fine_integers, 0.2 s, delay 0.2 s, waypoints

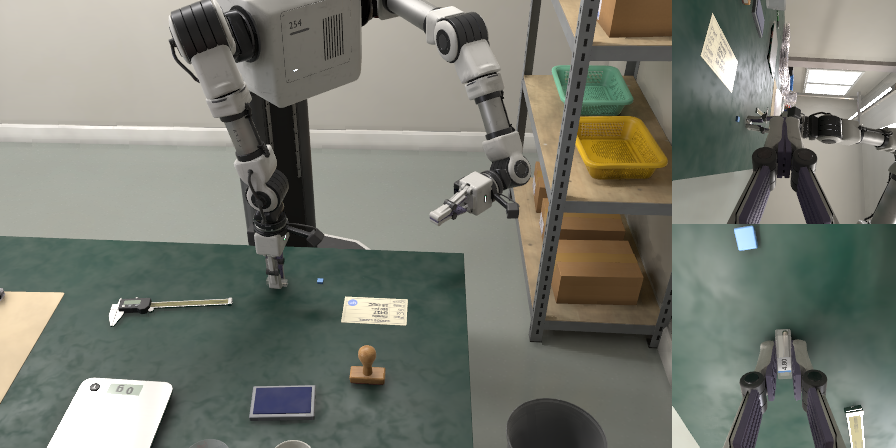R 469 -383 17, 0 0 -100, 64 -77 0, 12. L 644 -92 128, 0 -100 -9, 0 -9 100, 0. Camera 1472 -970 957, -66 49 -57, 62 78 -4
46904,-38305,1660,29521,10719,-88,1163,64370,-9229,12783,16591,-29,26,0

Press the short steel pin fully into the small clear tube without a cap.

46931,-38366,1565,29518,10724,-87,3063,64367,-9243,12767,16740,-17,31,0
